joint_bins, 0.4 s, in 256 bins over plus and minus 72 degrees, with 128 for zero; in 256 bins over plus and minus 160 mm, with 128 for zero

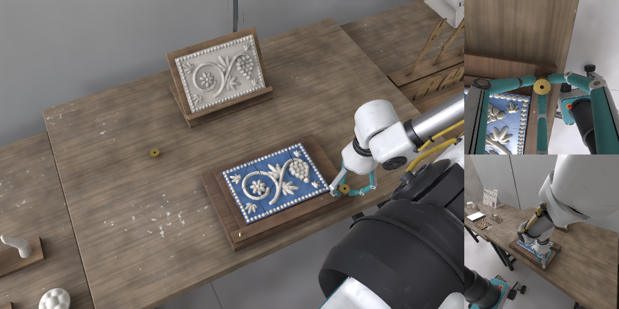R joints 12 102 -73 133 46 -41 -84, 217 -466 54, 0 0 -100, -76 65 0, 21, tips 0 -17 198, 16 8 199, -13 9 198. Torso joints 514. Base. Camera 51 97 997, 40 -37 -84, -68 -73 0

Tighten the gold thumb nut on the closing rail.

129 128 127 128 127 128 142 37 128 133 125 120 125 123 134 123 123 128 128 128 128
